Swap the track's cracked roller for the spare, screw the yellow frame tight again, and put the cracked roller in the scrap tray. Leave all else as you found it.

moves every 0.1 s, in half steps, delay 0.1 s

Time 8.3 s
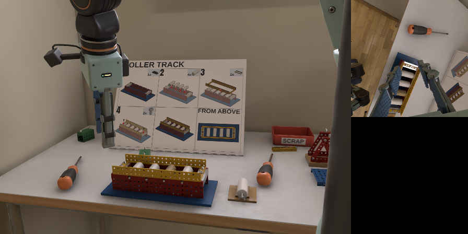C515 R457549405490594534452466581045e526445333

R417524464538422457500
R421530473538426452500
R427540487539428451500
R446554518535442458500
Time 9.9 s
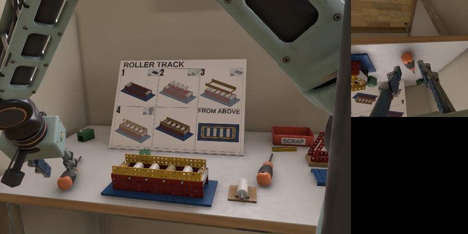C515 R430572410493571570401500490045e492464328

R499532536
R500524525
R498516517
hold
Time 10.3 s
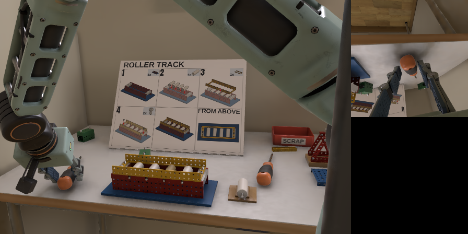C515 R430580419493571570401500490045e486470332

hold
R500500500500500500484
hold
hold
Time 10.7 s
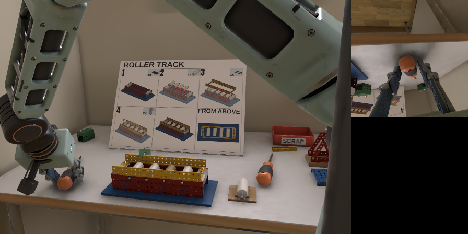C515 R430581420493571570401500490042e486471333

hold
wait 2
R502500501500500500495
hold
hold
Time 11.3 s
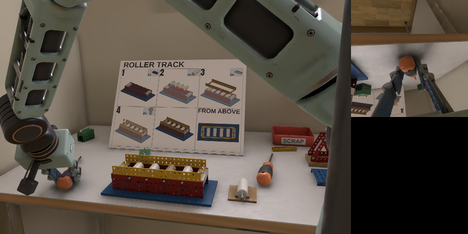C515 R430581420492571570401500490033e486470332

R500500500
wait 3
R492474486485512498500
R482444474467524498500
R474416472446534502500
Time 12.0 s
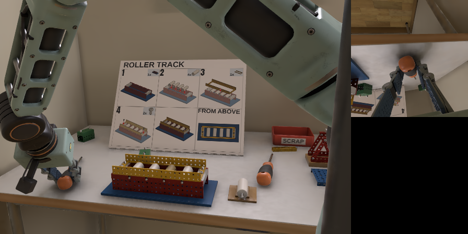C515 R429579419495573568400500493033e488469335

R469406474433542506500
R477400483422548514500
R490404497417552523500
R517410514414556535500
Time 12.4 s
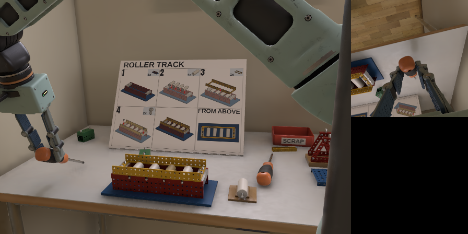C515 R424557413506598518405500530033e496473362

R544426524416558545500
R570444523424556551500
R587464516434550553500
R585482508452544546500e628452520
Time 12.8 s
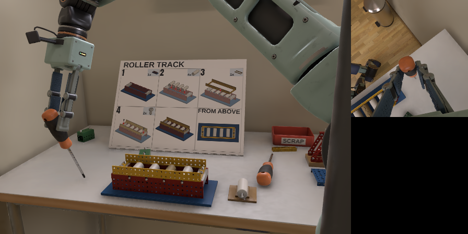C515 R433544417474591469422499563033e513471377

R574494502464534537500
R546500496480520523500
R520500497
R504500500498502499500
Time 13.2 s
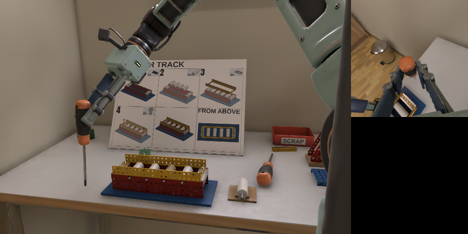C515 R448542418440568457441499581033e536463380

R500500500
hold
R500502500
R500508500
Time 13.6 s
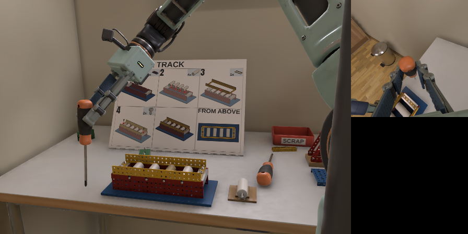C515 R449542418440568457442500581033e536463380

R500512500
R500512500
R500510500
R500510500
